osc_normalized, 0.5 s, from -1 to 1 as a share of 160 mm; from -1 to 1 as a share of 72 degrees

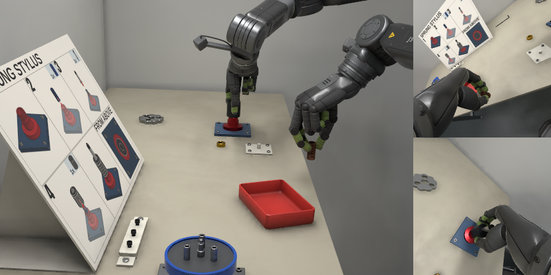R 506 -202 65, 0 0 -100, -12 -99 0, 26, tips 14 25 124, 25 66 126, 6 66 125, -10 43 56, -22 42 51. L 413 142 91, 0 0 -100, -100 0 0, 8, tips 15 -35 124, 24 -56 125, 6 -59 125, -10 -43 56, -22 -42 51. Base. Camera 729 1066 427, -12 -94 -33, -99 11 3

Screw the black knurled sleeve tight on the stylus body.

[-0.001, 0.006, -0.001, 0.004, -0.003, -0.023, 0.45, -0.007, -0.104, 0.026, 0.011, 0.069, 0.015, 0.001, 0.049, 0.019, 0.000, 0.000, 0.000, 0.000, 0.000, 0.000, 0.000, 0.000, 0.000, 0.000, 0.000, 0.000, 1.00, 0.000, 0.000, 0.000, 0.000, 0.000, 0.000, 0.000, 0.000, 0.000, 0.000, 0.000, 0.000, 0.000, 0.000, 0.000, 0.000, 0.000, 0.000]
